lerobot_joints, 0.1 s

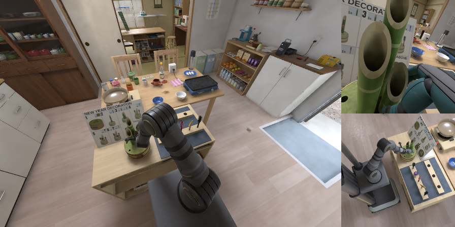R joints -23 39 6 121 46 -31 15, 494 188 141, 25 38 -89, 87 -50 2, 48, tips 13 9 105, 18 69 105, 4 69 106. Torso joints 596. Base. Camera 14 131 847, 63 -25 -73, -36 -93 0
{"j1.pos": -23.3, "j2.pos": 39.1, "j3.pos": 5.5, "j4.pos": 120.5, "j5.pos": 45.9, "j6.pos": -31.1, "j7.pos": 15.1, "grip.pos": 59, "thumb_x.pos": 12.5, "thumb_y.pos": 8.8, "thumb_z.pos": 104.6, "index_x.pos": 18.1, "index_y.pos": 69.0, "index_z.pos": 105.4, "middle_x.pos": 3.7, "middle_y.pos": 69.1, "middle_z.pos": 105.5, "t1.pos": 595.5, "forward.pos": 0.0, "left.pos": 0.0, "turn_left.pos": 0.0}

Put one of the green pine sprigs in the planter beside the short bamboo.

{"j1.pos": -20.6, "j2.pos": 35.0, "j3.pos": 5.6, "j4.pos": 125.1, "j5.pos": 41.9, "j6.pos": -30.6, "j7.pos": 17.1, "grip.pos": 59, "thumb_x.pos": 12.5, "thumb_y.pos": 9.0, "thumb_z.pos": 104.6, "index_x.pos": 18.0, "index_y.pos": 69.6, "index_z.pos": 105.3, "middle_x.pos": 3.7, "middle_y.pos": 69.2, "middle_z.pos": 105.5, "t1.pos": 595.6, "forward.pos": 0.0, "left.pos": -0.1, "turn_left.pos": 0.0}
